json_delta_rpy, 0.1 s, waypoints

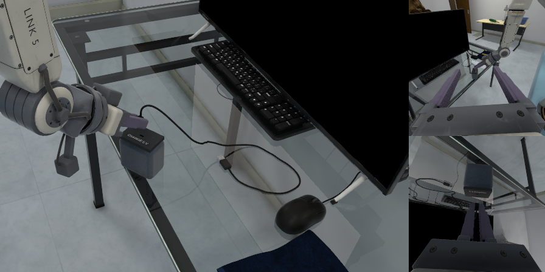R 719 50 123, 65 41 -64, -53 85 0, 9. L 505 271 386, 62 -71 -34, -74 -67 5, 80. Camera 529 -484 601, 39 64 -67, 88 -46 8

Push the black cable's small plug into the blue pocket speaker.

{"right": {"position": {"x": 0.1, "y": -0.1, "z": -5.0}, "rotation": {"roll": 0.0, "pitch": 0.0, "yaw": -0.1}, "grip": 0.00}, "left": {"position": {"x": -0.1, "y": -0.1, "z": 0.2}}}
